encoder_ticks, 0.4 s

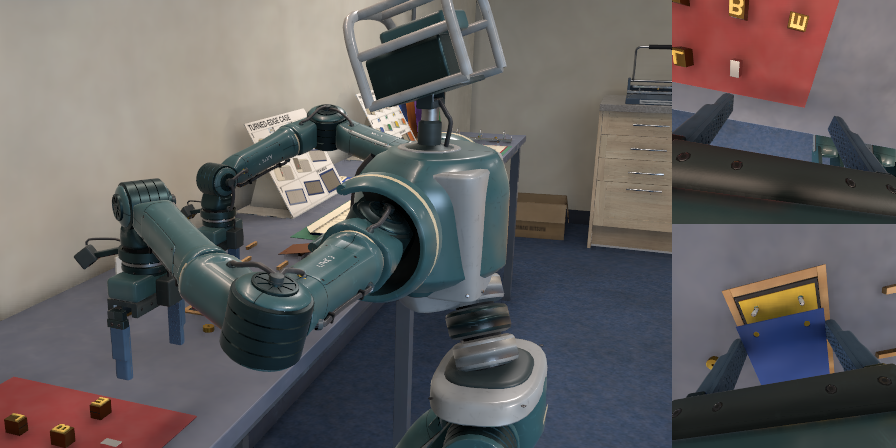R joints 105 22 -110 95 -77 76 70, 457 -63 48, -1 -1 -100, -1 -100 1, 89. L joints 116 92 -102 126 -82 102 34, 311 388 115, 0 0 -100, -2 -100 0, 109. Torso joints 334. Base. Camera -267 1193 557, 35 -90 -26, -93 -36 0
3244,2296,800,3129,1177,2909,2841,89,3371,3095,890,3484,1112,3209,2432,109,334,0,0,2048

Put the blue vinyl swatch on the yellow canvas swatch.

3236,2290,798,3106,1175,2909,2826,77,3371,3095,890,3484,1112,3209,2432,109,334,0,0,2048
